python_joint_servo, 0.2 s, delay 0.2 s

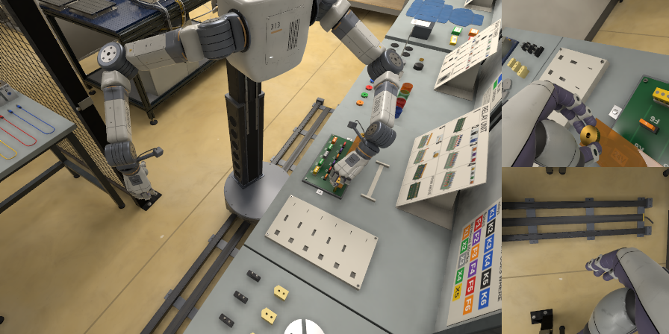R joints 107 134 -129 102 71 -75 -4, 61 -582 102, -66 24 -71, 67 -24 -70, 96, tips 15 -12 123, 21 106 124, 4 106 125, -13 107 122, -28 104 102. L joints 55 23 -79 80 88 -55 -52, 496 -15 86, 0 1 -100, 14 99 1, 17, tips 16 -30 124, 23 -62 125, 6 -62 125, -10 -43 56, -22 -42 51. Torso joints 820. Base. Camera 786 -628 910, -51 37 -78, 60 80 -2
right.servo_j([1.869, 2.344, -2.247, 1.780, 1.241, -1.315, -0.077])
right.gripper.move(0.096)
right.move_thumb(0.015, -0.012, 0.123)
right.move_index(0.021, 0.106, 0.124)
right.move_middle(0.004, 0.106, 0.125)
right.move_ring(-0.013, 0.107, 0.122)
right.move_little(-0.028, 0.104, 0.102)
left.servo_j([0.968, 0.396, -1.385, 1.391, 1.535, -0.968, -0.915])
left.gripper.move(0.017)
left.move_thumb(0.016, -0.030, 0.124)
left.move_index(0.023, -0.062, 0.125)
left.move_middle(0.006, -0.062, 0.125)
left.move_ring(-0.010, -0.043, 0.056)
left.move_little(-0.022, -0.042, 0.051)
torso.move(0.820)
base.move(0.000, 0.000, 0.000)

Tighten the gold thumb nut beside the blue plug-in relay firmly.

right.servo_j([1.869, 2.342, -2.247, 1.779, 1.243, -1.316, -0.078])
left.servo_j([1.088, 0.085, -1.446, 0.886, 1.763, -1.529, -1.917])
left.gripper.move(0.003)
left.move_thumb(0.014, -0.046, 0.119)
left.move_index(0.023, -0.056, 0.123)
left.move_middle(0.006, -0.054, 0.122)
left.move_little(-0.021, -0.041, 0.051)
